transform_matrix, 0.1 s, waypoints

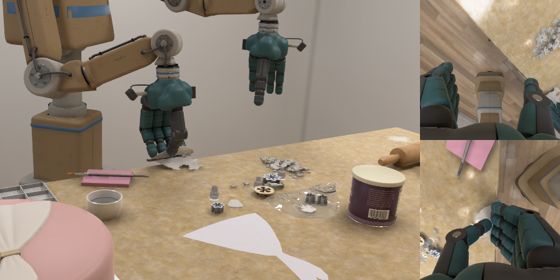R 469 -330 50, 8 -7 -99, -70 71 -10, 0, tips 0 -9 177, 43 13 182, 14 13 182, -14 13 182, -43 13 182. L 665 -9 155, 0 0 -100, 0 -100 0, 156, tips 0 97 180, 43 -93 183, 14 -93 183, -14 -93 183, -43 -93 183. Camera 815 -1514 456, -19 94 -30, 97 22 6
right matrix: -0.709 -0.700 0.079 0.469 -0.705 0.706 -0.068 -0.330 -0.008 -0.104 -0.995 0.050; gripper: 0.000; thumb: 0.000 -0.009 0.177; index: 0.043 0.013 0.182; middle: 0.014 0.013 0.182; ring: -0.014 0.013 0.182; little: -0.043 0.013 0.182
left matrix: 1.000 0.004 -0.003 0.665 0.004 -1.000 0.003 -0.009 -0.003 -0.003 -1.000 0.155; gripper: 0.156; thumb: 0.000 0.097 0.180; index: 0.043 -0.093 0.183; middle: 0.014 -0.093 0.183; ring: -0.014 -0.093 0.183; little: -0.043 -0.093 0.183

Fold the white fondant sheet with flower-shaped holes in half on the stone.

right matrix: -0.709 -0.701 0.080 0.477 -0.705 0.705 -0.070 -0.338 -0.007 -0.106 -0.994 0.072; thumb: 0.000 -0.007 0.176; index: 0.043 0.012 0.182; middle: 0.014 0.012 0.182; ring: -0.014 0.012 0.182; little: -0.043 0.012 0.182
left matrix: 1.000 0.003 -0.002 0.665 0.003 -1.000 0.001 -0.009 -0.002 -0.001 -1.000 0.155
